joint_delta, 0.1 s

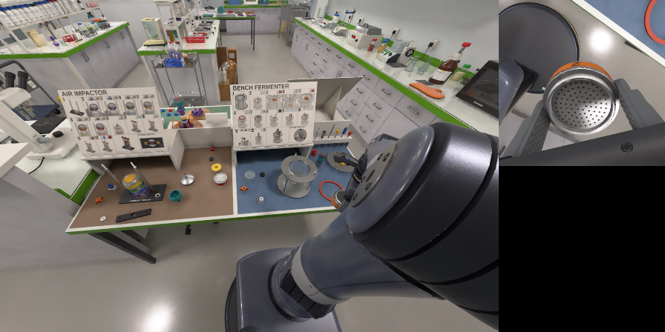R joints 45 3 111 0 66 -94, 259 -200 259, 0 0 -100, 75 -66 0, 71. Torso joints 528. Base. Head -6 49. Camera 18 146 751, 65 -7 -75, -11 -99 0

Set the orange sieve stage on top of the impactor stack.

R500500499500501499493 B508558497
